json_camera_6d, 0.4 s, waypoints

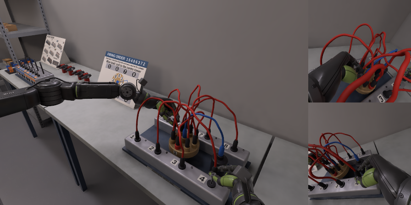R 187 209 552, -48 8 87, 83 -30 48, 4, tips 14 33 124, 16 59 126, 7 45 63, -10 43 56, -22 42 51. L 82 73 732, 51 83 -21, -78 35 -52, 4, tips 14 -33 124, 16 -60 126, 7 -45 62, -10 -43 56, -22 -41 51. Base. Camera 602, -2 -86 -50
{"right": {"position": [0.187, 0.209, 0.552], "rotation": [-0.297, -0.952, -0.076, 0.825, -0.296, 0.481], "gripper": 0.004, "thumb": [0.014, 0.033, 0.124], "index": [0.016, 0.059, 0.126], "middle": [0.007, 0.045, 0.063], "ring": [-0.010, 0.043, 0.056], "little": [-0.022, 0.042, 0.051]}, "left": {"position": [0.082, 0.073, 0.732], "rotation": [0.357, -0.428, -0.830, -0.781, 0.350, -0.516], "gripper": 0.004, "thumb": [0.014, -0.033, 0.124], "index": [0.016, -0.060, 0.126], "middle": [0.007, -0.045, 0.062], "ring": [-0.010, -0.043, 0.056], "little": [-0.022, -0.041, 0.051]}, "base": [0.000, 0.000, 0.000]}

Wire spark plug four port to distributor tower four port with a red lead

{"right": {"position": [0.187, 0.221, 0.557], "rotation": [-0.293, -0.954, -0.057, 0.825, -0.283, 0.490], "gripper": 0.000, "thumb": [0.015, 0.047, 0.119], "index": [0.018, 0.045, 0.120], "middle": [0.007, 0.045, 0.063], "ring": [-0.011, 0.043, 0.056], "little": [-0.022, 0.042, 0.051]}, "left": {"position": [0.081, 0.085, 0.738], "rotation": [0.358, -0.427, -0.830, -0.781, 0.350, -0.517], "gripper": 0.000, "thumb": [0.015, -0.047, 0.120], "index": [0.018, -0.045, 0.120], "middle": [0.007, -0.044, 0.063], "ring": [-0.010, -0.043, 0.056], "little": [-0.021, -0.041, 0.051]}, "base": [0.000, 0.000, 0.000]}
